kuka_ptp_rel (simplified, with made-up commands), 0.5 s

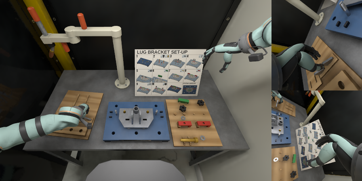R joints 48 80 -35 103 116 -74 12, 481 -315 353, -1 0 -100, 76 65 -1, 60, tips 13 3 104, 18 76 105, 3 76 105. L joints 25 59 -57 117 34 -81 83, 398 277 79, 2 26 -97, -99 11 1, 24, tips 12 -21 105, 20 -57 105, 5 -58 105. Torso joints 365. Base. Head 0 50. Camera 83 0 690, 62 0 -78, 0 -100 0

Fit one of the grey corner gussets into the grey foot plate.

R: GRIP(60.1)
L: PTP_REL {A1 -1.89, A2 -3.52, A3 -1.96, A4 -6.65, A5 -7.67, A6 6.34, A7 -1.04}
L: GRIP(23.4)
